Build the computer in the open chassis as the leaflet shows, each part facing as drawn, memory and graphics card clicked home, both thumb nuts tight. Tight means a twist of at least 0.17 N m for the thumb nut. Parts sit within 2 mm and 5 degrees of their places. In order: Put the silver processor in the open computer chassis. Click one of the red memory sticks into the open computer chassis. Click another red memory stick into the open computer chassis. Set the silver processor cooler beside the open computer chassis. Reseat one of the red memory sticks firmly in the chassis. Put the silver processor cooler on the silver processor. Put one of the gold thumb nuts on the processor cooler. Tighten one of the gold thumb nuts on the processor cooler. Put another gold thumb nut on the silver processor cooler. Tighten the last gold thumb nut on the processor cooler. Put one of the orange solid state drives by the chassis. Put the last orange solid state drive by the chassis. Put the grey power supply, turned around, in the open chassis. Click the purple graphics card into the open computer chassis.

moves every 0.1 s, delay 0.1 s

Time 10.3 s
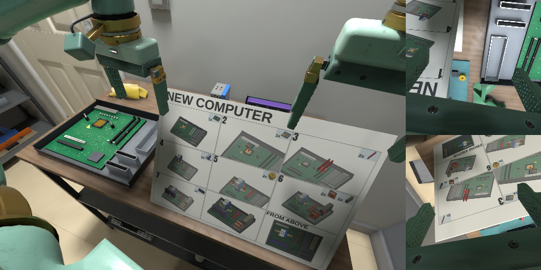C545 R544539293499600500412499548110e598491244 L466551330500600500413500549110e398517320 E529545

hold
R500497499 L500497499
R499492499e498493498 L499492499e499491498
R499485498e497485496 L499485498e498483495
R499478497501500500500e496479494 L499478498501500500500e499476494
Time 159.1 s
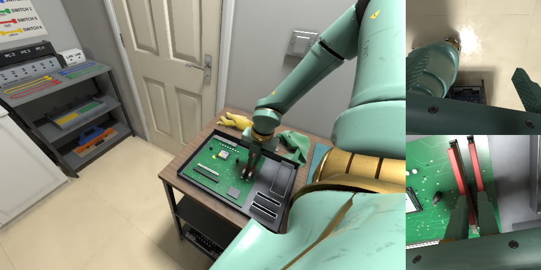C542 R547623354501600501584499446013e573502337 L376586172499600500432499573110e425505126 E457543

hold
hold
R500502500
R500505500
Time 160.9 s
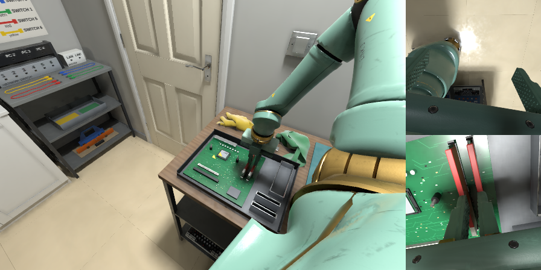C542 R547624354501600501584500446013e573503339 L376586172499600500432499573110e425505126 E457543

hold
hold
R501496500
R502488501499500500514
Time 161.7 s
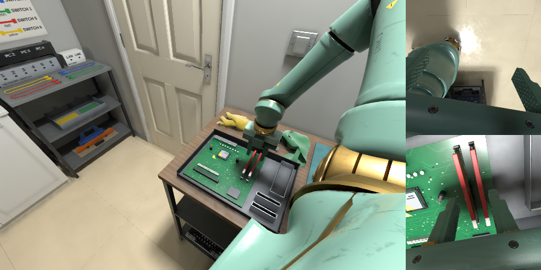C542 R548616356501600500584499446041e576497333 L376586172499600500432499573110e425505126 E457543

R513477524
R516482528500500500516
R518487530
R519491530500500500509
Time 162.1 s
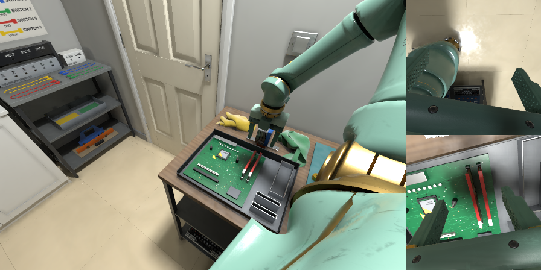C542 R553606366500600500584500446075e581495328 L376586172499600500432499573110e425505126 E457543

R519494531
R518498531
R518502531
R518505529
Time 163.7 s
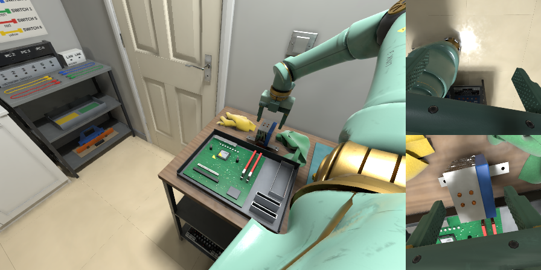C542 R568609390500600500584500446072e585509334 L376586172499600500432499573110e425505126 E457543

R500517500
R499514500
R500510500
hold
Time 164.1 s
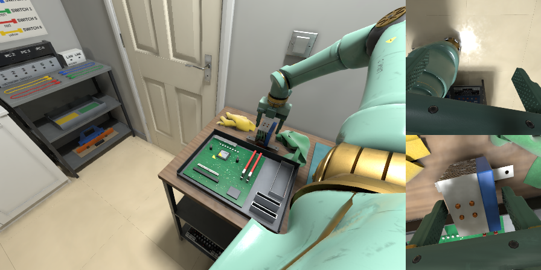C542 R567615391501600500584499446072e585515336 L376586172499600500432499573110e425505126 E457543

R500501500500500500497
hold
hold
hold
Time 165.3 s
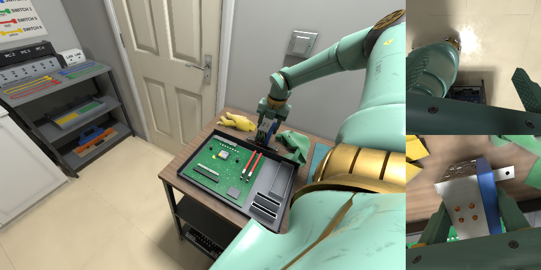C542 R567616391501600500584499446056e585516336 L376586172499600500432499573110e425505126 E457543

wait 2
R500493500
R500486500
R500475500
R500467498
R497464498
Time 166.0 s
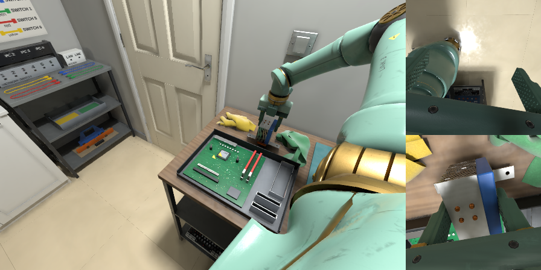C543 R567611390501600500584499446056e585512335 L376586172499600500432499573110e425505125 E457543

R492467497
R483477494
R475486491
R470492488
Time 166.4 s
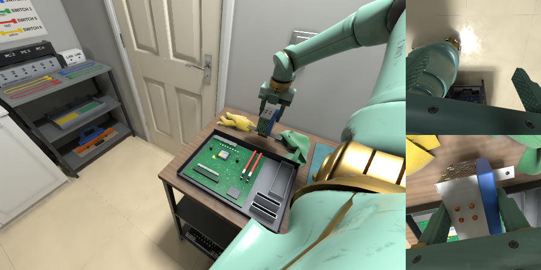C542 R564598389501600500584499446056e584503332 L376586172499600500432499573110e425505126 E457543

R469495487
R468496487
R468496487
R468497486
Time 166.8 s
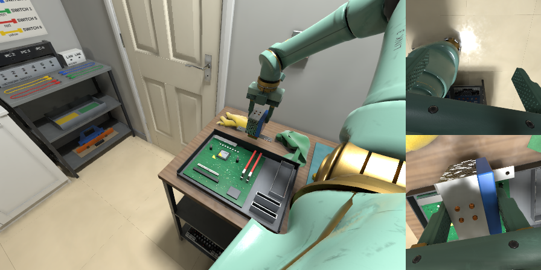C542 R551596384501600500584499446056e579499332 L376586172499600500432499573110e425505126 E457543

R469499485
R470500485
R470500484
R470500485
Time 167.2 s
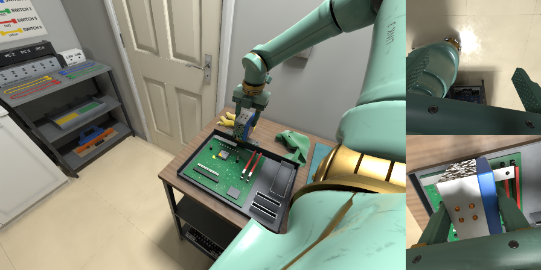C542 R538596378501600500584499446056e573496334 L376586172499600500432499573110e425505126 E457543

R469501485
R471505486
R476509487
R485513493
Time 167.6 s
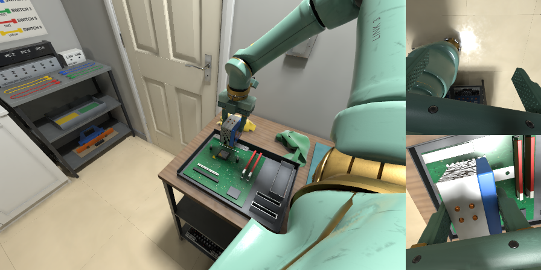C542 R525598372501600500584499446056e565494336 L376586172499600500432499573110e425505126 E457543

R495514497
R500509500
R501503500
hold
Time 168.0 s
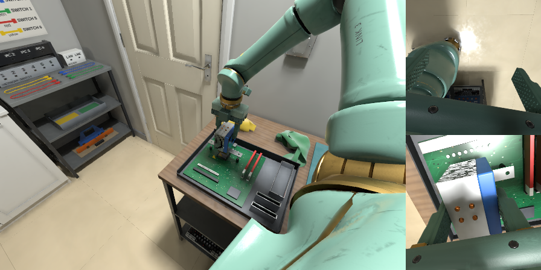C543 R521603370501600500584499446056e561496338 L376586172499600500432499573110e425505125 E457543

hold
R500501500
R500503500
R500505500
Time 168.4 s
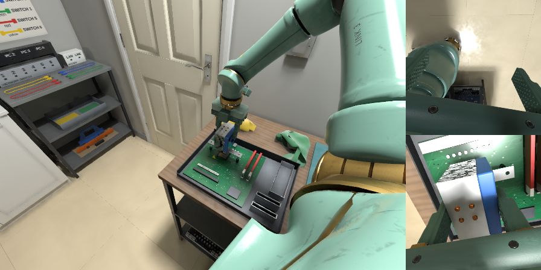C542 R521604371501600500584499446056e561496339 L376586172499600500432499573110e425505126 E457543

R501505500
hold
hold
hold
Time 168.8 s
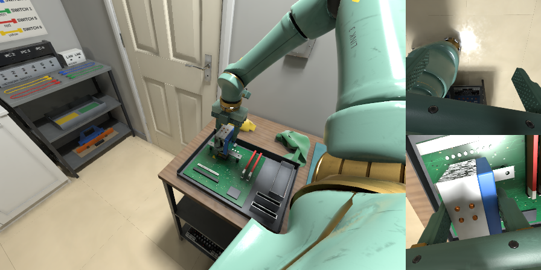C542 R522606371501600500584499446056e560498340 L376586172499600500432499573110e425505125 E457543

R499501499
R499503499
R499504500
R499504500
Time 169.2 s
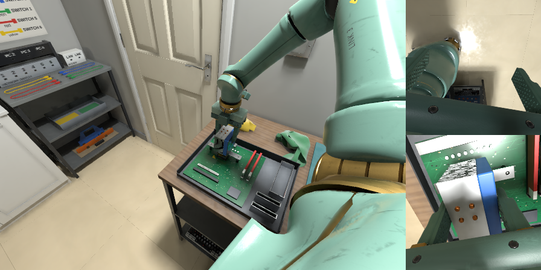C542 R521607371501600500584499446056e560498340 L376586172499600500432499573110e425505125 E457543

R500502500
hold
hold
hold
R500502500
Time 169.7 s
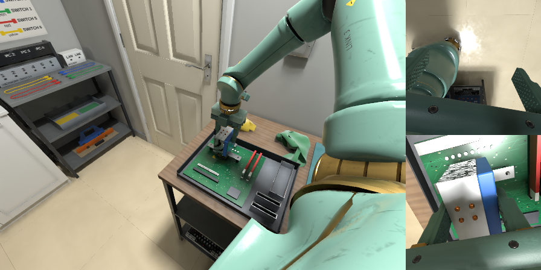C542 R521608371501600500584499446056e559499341 L376586172499600500432499573110e425505125 E457543

R500505500
R501506499
R501505499
hold
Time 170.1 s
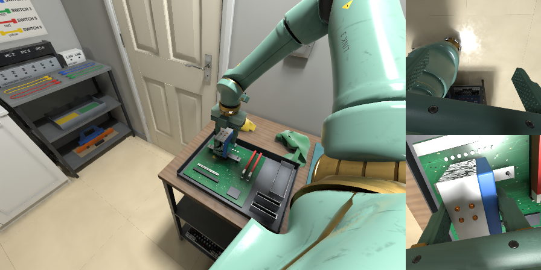C542 R521610371501600500584499446056e559500341 L376586172499600500432499573110e425505126 E457543

hold
hold
R502502499
R502501499500500500516
R502500499
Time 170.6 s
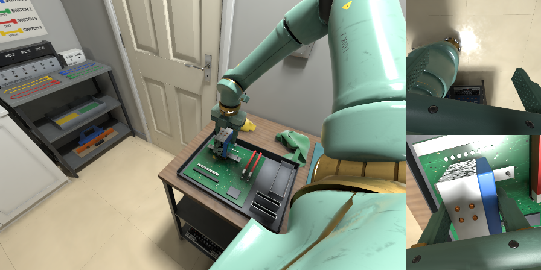C542 R521610371501600500584500446056e559500341 L376586172499600500432499573110e425505126 E457543

hold
hold
hold
hold
hold
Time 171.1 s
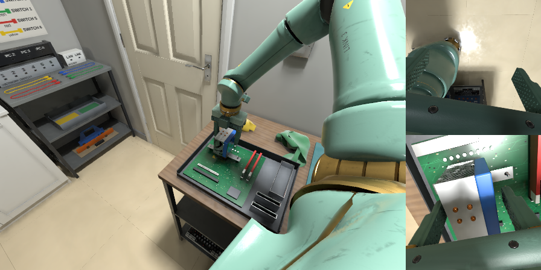C542 R522610371501600500584499446072e559500341 L376586172499600500432499573110e425505126 E457543

hold
R500491500
R501480500
R506470499500498500500
R514466497500494500493
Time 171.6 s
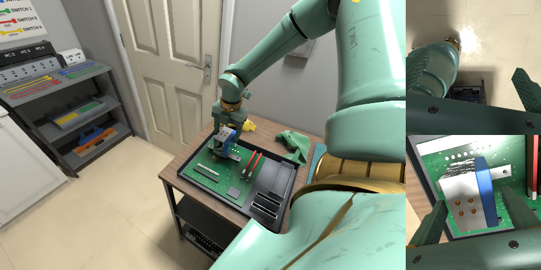C542 R522605371500600500584500446072e560498340 L376586172499600500432499573110e425505125 E457543

R527475493500489500500
R537486490500485499496
R542495489500482499500
R541498488500481499497
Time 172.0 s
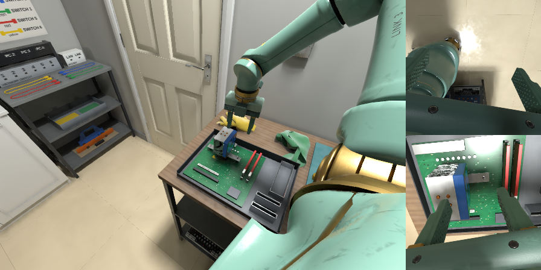C542 R534596368500600501592500461061e571492332 L376586172499600500432499573110e425505126 E457543

R537502488499481500500
R533505489499481499500
R530507490500481499500
R529508490500481499496
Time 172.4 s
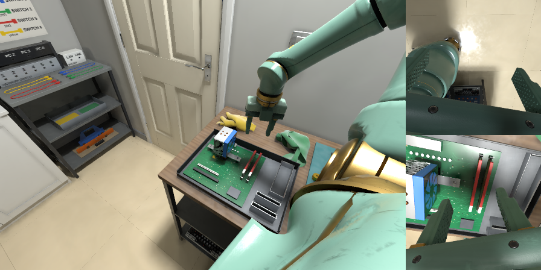C542 R548597363500600500599500488058e582491324 L376586172499600500432499573110e425505126 E457543

R529507490500482499500
R530507490500482500500
R530507490500482500500
R530508489499481499496
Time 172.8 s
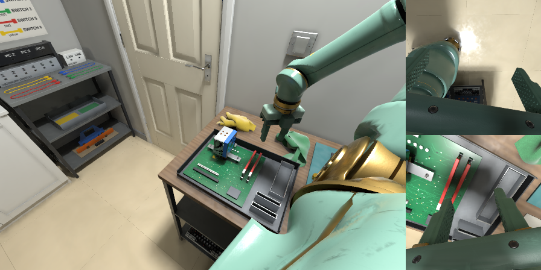C542 R560600360500600501599500514054e589491319 L376586172499600500432499573110e425505126 E457543

R530508491500481499500
R530508492500482500500
R530507491500482500500
R529507490500481499497
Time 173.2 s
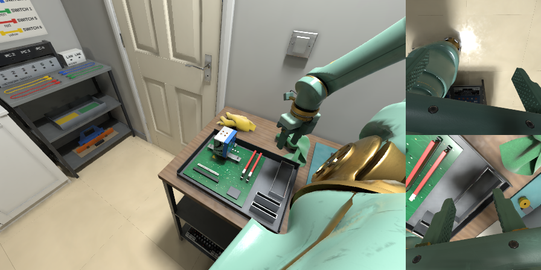C542 R572603356500600501591500540050e594492314 L376586172499600500432499573110e425505126 E457543

R529507490500481499500
R530507490500481499500
R529507490500482500500
R528507490500482500496
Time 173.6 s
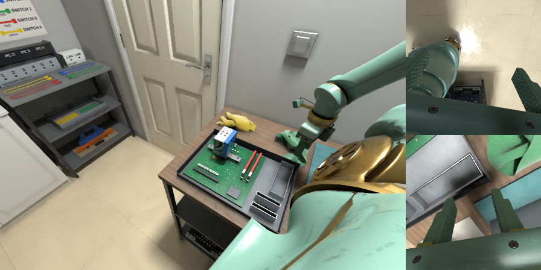C542 R584606351500600501577499564047e598493309 L376586172499600500432499573110e425505126 E457543

R529509489500482500500
R530512489500483499500
R528521489500486499500
R524528489500492500500
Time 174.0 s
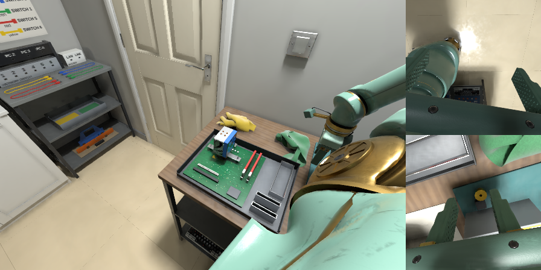C542 R596611347500600501559499581043e602495305 L376586172499600500432499573110e425505126 E457543

R519528490500496500500
R513521492
R506511495
R502503498
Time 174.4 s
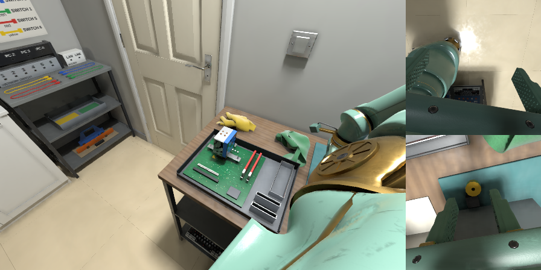C542 R603622343500600501554499584043e605502307 L376586172499600500432499573110e425505126 E457543

hold
R500500500
R500501500500500500497
R499503500500501500500
R499506501500502500500
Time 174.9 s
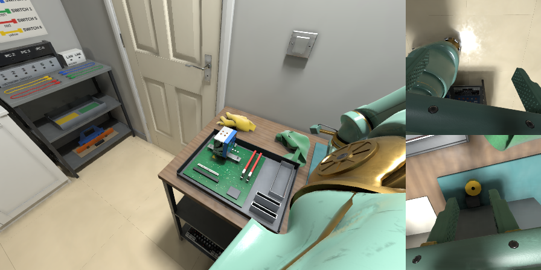C542 R603622343500600501554499584040e606503307 L376586172499600500432499573110e425505126 E457543

R500510501500503500500
R500513501500504500495
R500515501500504500500
R500515500500504500500
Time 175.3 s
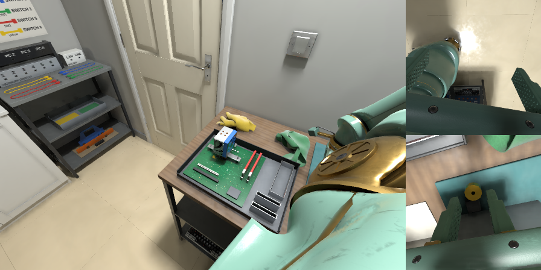C542 R603626343500600501558499582035e606506310 L376586172499600500432499573110e425505126 E457543

R500512500500503500500
R500508500500502500500
R500504500
hold
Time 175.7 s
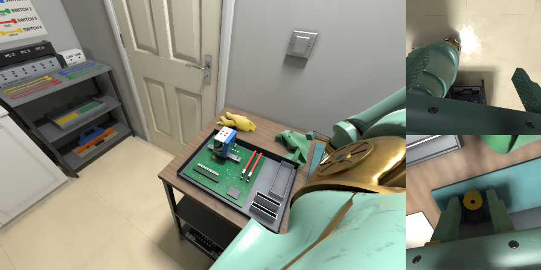C542 R603631343500600501561499579035e605509313 L376586172499600500432499573110e425505126 E457543

hold
R501500500500500500495
R501500499500500500465
hold
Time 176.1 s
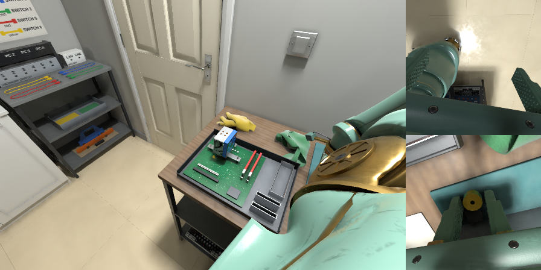C542 R603632343500600501561499579024e605510313 L376586172499600500432499573110e425505126 E457543

hold
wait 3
R500491500500497500500
R499482500500494500500
R497472501500490500500
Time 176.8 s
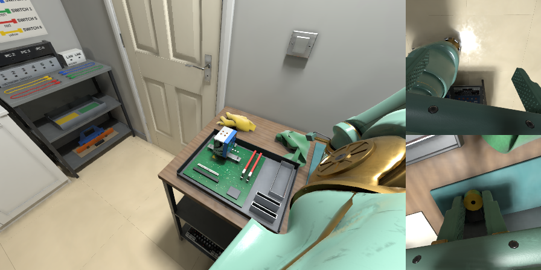C542 R603631343500600501560499580024e605509312 L376586172499600500432499573110e425505125 E457543

R494468503500486500500e501481481
R487473505500483500500
R482483507500482500500
R479491508499481500500
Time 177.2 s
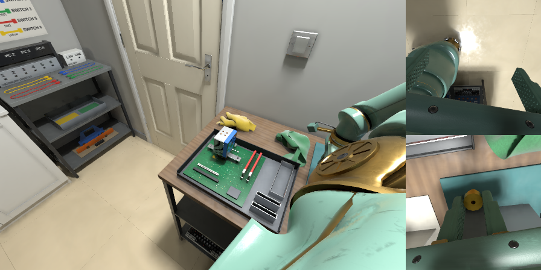C542 R600619344500600501544499590024e605501306 L376586172499600500432499573110e425505126 E457543

R477494508499481500500
R476494508500480500500
R476493508500481500500
R477494508500481501500
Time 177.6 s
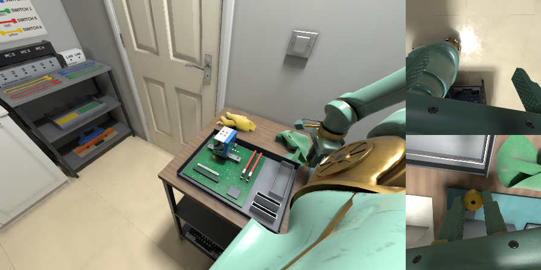C542 R591615347500600501517499598024e603500308 L376586172499600500432499573110e425505126 E457543

R477495508500481501500
R479495507500481500500
R481496506500481500500
R482498505500481500500
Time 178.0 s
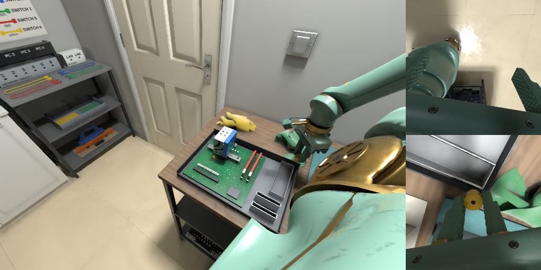C542 R581613350500600501490499599024e602500311 L376586172499600500432499573110e425505126 E457543

R483499504500481500500
R483499504500481500500
R484500503500481501500
R485501502500481501500
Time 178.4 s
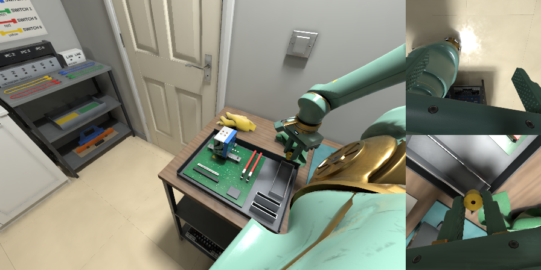C542 R574612352500600500462500593024e600501314 L376586172499600500432499573110e425505126 E457543

R486501502500481500500
R485500503500481500500
R484500503500481500500
R484500503500481500500
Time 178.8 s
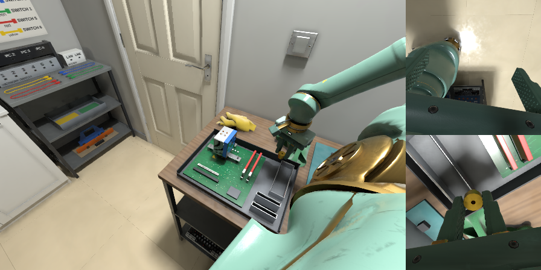C542 R568613353499600500438499579024e599503317 L376586172499600500432499573110e425505126 E457543

R485500503500481500500
R485500502500481500500
R485500503501481500500
R485500503500481500500e500509506
